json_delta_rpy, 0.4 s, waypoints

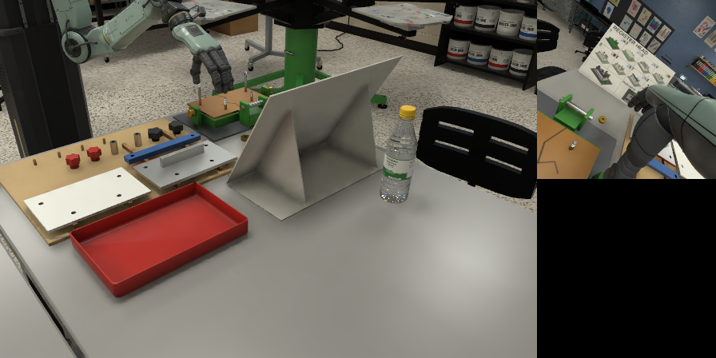R 584 86 1055, 15 0 -99, 96 -22 15, 115, tips 19 -18 143, 27 129 146, 5 131 146, -16 134 140. Base. Camera 1441 -847 1502, -50 70 -51, 81 59 1

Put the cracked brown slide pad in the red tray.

{"arm": {"position": {"x": -26.0, "y": 71.1, "z": -6.1}, "rotation": {"roll": 1.3, "pitch": 1.5, "yaw": 0.2}, "thumb": {"thumb_x": 0.0, "thumb_y": -3.0, "thumb_z": 0.0}, "index": {"index_x": 0.0, "index_y": 4.2, "index_z": -1.1}, "middle": {"middle_x": -0.8, "middle_y": 2.4, "middle_z": -0.5}, "ring": {"ring_x": -0.1, "ring_y": 0.0, "ring_z": 0.1}}, "base": {"forward": -0.1, "left": 0.0, "turn_left": 0.0}}
